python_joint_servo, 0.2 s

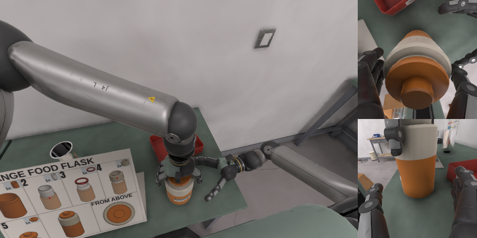R joints -7 55 -17 103 -63 45 98, 331 -161 74, -5 99 -9, 100 5 0, 126, tips 0 -75 145, 23 74 147, 0 74 147, -23 74 147. L joints 112 -4 -106 118 -64 11 -78, 325 -73 143, 0 0 -100, -33 -94 0, 121, tips 0 69 145, 23 -67 147, 0 -69 146, -23 -68 147. Torso joints 732. Base. Camera 131 -22 658, 66 -17 -73, -25 -97 0
right.servo_j([-0.122, 0.965, -0.302, 1.797, -1.093, 0.783, 1.714])
right.gripper.move(0.126)
right.move_thumb(0.000, -0.075, 0.145)
right.move_index(0.023, 0.074, 0.147)
right.move_middle(0.000, 0.074, 0.147)
right.move_ring(-0.023, 0.074, 0.147)
left.servo_j([1.953, -0.072, -1.856, 2.055, -1.123, 0.193, -1.367])
left.gripper.move(0.121)
left.move_thumb(0.000, 0.069, 0.145)
left.move_index(0.023, -0.067, 0.147)
left.move_middle(0.000, -0.069, 0.146)
left.move_ring(-0.023, -0.068, 0.147)
torso.move(0.732)
base.move(0.000, 0.000, 0.000)

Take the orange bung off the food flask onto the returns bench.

left.servo_j([1.963, -0.066, -1.844, 2.062, -1.128, 0.205, -1.362])
left.gripper.move(0.120)
left.move_thumb(0.000, 0.070, 0.145)
left.move_middle(0.000, -0.068, 0.146)
left.move_ring(-0.023, -0.068, 0.146)
